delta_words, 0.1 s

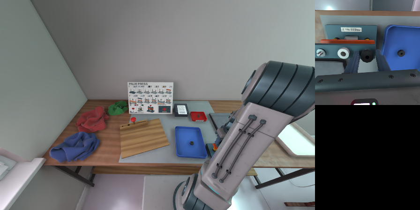R 398 616 336, 0 100 0, -100 0 -9, 36. Base. Head 0 42. Camera 1553, 0 67 74, 100 0 0

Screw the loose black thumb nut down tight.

R right 0 ccw 27 B500500500
